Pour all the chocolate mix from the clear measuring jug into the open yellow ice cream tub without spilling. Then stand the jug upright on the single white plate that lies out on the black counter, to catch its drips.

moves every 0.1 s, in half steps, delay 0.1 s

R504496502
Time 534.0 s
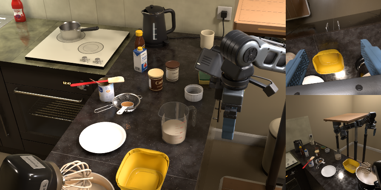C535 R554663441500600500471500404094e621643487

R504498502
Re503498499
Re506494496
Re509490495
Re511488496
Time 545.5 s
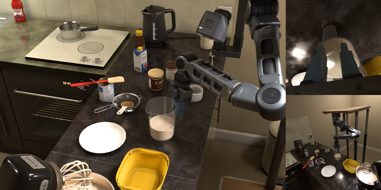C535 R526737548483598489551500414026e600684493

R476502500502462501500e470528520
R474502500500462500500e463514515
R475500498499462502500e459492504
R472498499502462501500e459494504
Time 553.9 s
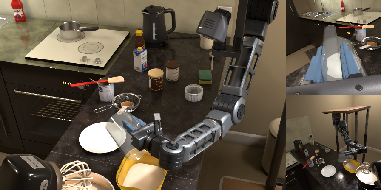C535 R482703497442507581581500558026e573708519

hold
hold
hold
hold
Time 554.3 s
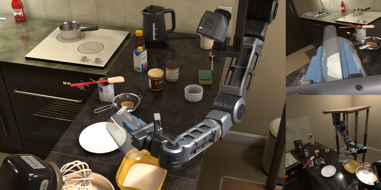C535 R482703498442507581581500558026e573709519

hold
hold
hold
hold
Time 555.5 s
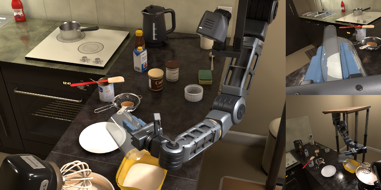C535 R482703498442507581581500558026e573709519

hold
hold
hold
hold
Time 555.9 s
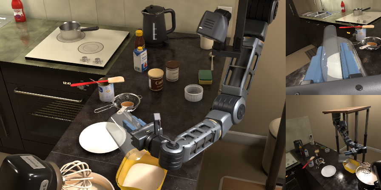C535 R482703498442507581581500558026e573709519

hold
hold
hold
hold
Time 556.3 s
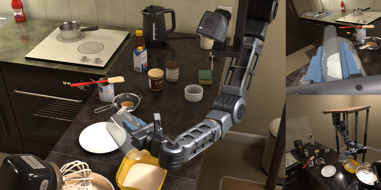C535 R482703498442507581581500558026e573709519

hold
hold
hold
hold
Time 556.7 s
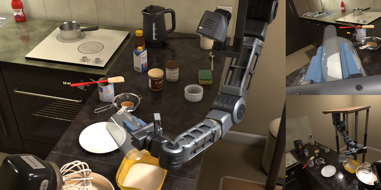C535 R482703498442507581581500558026e573709519

hold
hold
hold
hold
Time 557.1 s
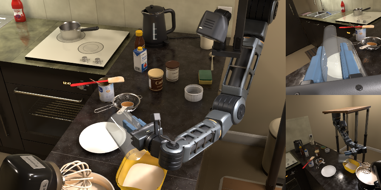C535 R482703498442507581581500558026e573709519

hold
hold
hold
R499496506497500497500
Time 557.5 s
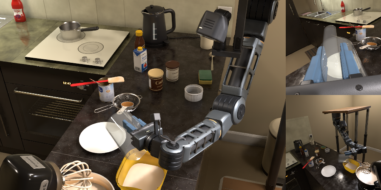C535 R482703498442507581581500558026e573709519

R494498513490500493500
R487502525480500487500
R482506536471500481500
R475512548465500476500e500500500
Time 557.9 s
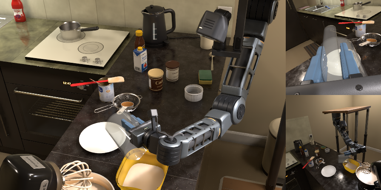C535 R480704500443516580581500558026e573709519

R469518556460502472500
R465524566458504471500
R461528570458506471500
R458536571457506473500
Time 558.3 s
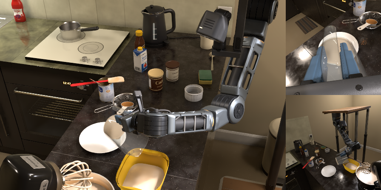C535 R473708511450548572582500557026e571708520

R457540569455506472500
R455542568455506472500
R457538569455506472500
R461538570455506474500e442470514
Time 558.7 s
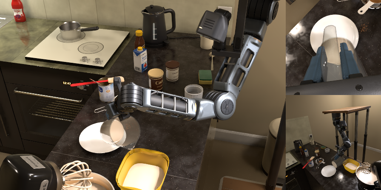C535 R465716524464574557585500553026e562705522

R462538573454506476500e437466519
R460538568456506476500e428464530
R456536566454506476500e418464549
R454532567454506476500e410464568
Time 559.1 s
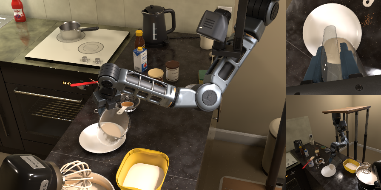C535 R455727540485595527587500549026e549698526

R455530570453506477500e410462581
R461534564459506480500
R472536553464506482500
R482536536472504488500
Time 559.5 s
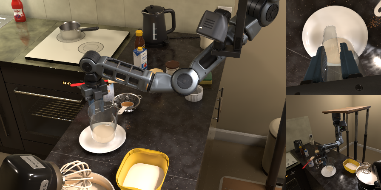C535 R445735553502600495589500545026e531690541

R489532526481502494500
R495524511
R502516505
R504506502
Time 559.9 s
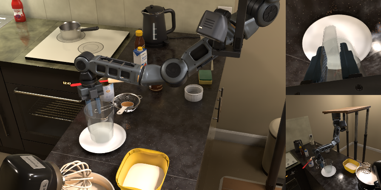C535 R442742559508598481590501543026e525687550

hold
hold
R503494499498500499500
hold
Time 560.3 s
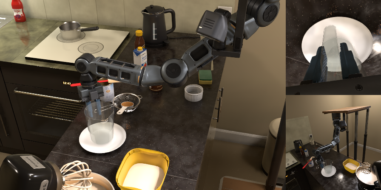C535 R442744559508598481590501543026e525688551

hold
R504500502
R504504500
R504508500
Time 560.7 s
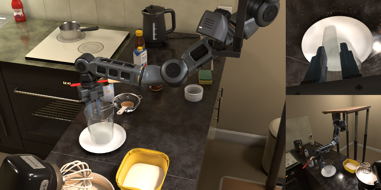C535 R442744559508598481590501543026e525688551

R504508500
R504506502
R504506502
R502506501
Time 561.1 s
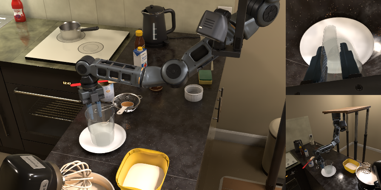C535 R442746559508598481590501543026e526689551

R502496501
hold
R504494500
hold
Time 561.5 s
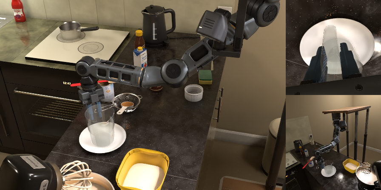C535 R442747559508598481590501543026e525689552

hold
hold
hold
hold
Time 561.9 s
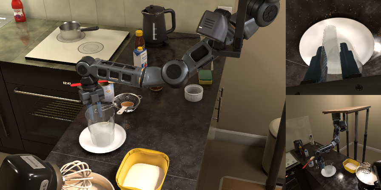C535 R442747558508598481590501543026e526689551

hold
hold
hold
R502496501500500500534
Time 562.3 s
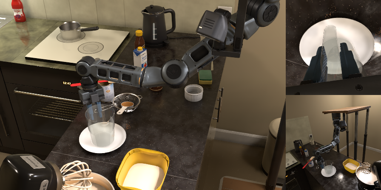C535 R442747559508598481590501543026e526689551

hold
hold
hold
hold
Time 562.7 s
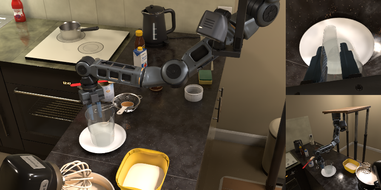C535 R442747559508598481590501543026e526689551

hold
hold
hold
R503494503
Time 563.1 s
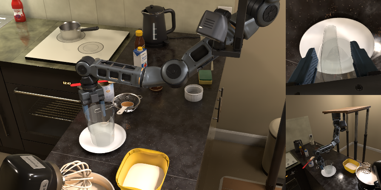C535 R442747559508598481590501543059e526689551

R501488507
R497478512
R493462521
R490444528
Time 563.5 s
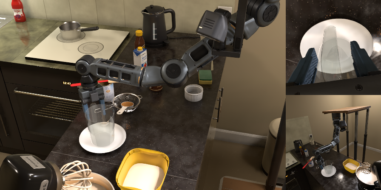C535 R442745560508598481590501543060e525689552

R489422535
R489410535
R492412529
R495424522e481462505
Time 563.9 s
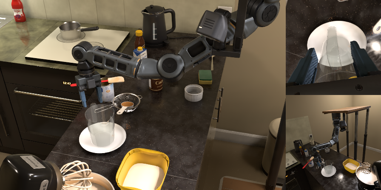C535 R439731566508598481590501543060e521683554

R496446514
R498468506
R500486504
hold
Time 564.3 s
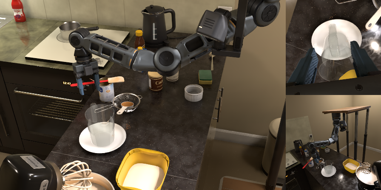C535 R438720569508598481590501543060e518677555

hold
hold
hold
hold
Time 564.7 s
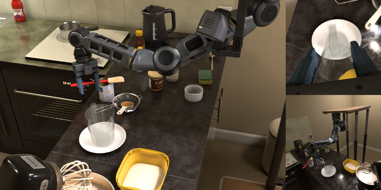C535 R438720569508598481590501543060e518677555

hold
hold
hold
hold
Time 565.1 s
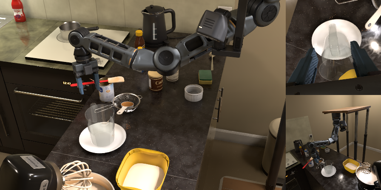C535 R438720569508598481590501543060e518677555

hold
hold
hold
hold
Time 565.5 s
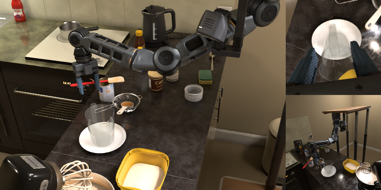C535 R438720569508598481590501543060e518677555

hold
hold
hold
hold
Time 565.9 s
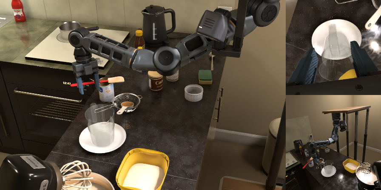C535 R438720569508598481590501543060e518677555

done
